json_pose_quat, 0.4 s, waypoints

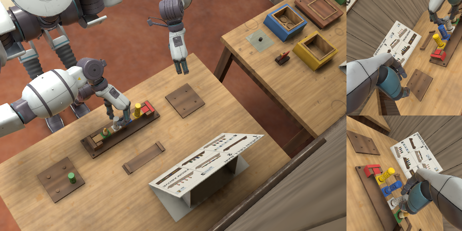R 620 41 127, 20 -20 -96, 86 51 7, 20, tips 21 37 153, 30 77 155, 6 79 154. L 567 391 190, 15 21 -96, -93 37 -7, 32, tips 21 -32 153, 30 -84 154, 6 -84 154. Base. Camera 1194 -291 1449, -31 36 -88, 57 81 14
{"right": {"position": [0.620, 0.041, 0.127], "rotation": [0.137, 0.492, 0.859, -0.035], "gripper": 0.020, "thumb": [0.021, 0.037, 0.153], "index": [0.030, 0.077, 0.155], "middle": [0.006, 0.079, 0.154]}, "left": {"position": [0.567, 0.391, 0.190], "rotation": [0.126, -0.560, 0.818, 0.045], "gripper": 0.032, "thumb": [0.021, -0.032, 0.153], "index": [0.030, -0.084, 0.154], "middle": [0.006, -0.084, 0.154]}, "base": [0.000, 0.000, 0.000]}

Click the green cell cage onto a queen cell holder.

{"right": {"position": [0.625, 0.031, 0.151], "gripper": 0.043, "thumb": [0.021, 0.026, 0.153], "index": [0.030, 0.090, 0.155], "middle": [0.006, 0.089, 0.154]}, "left": {"thumb": [0.021, -0.031, 0.153]}}
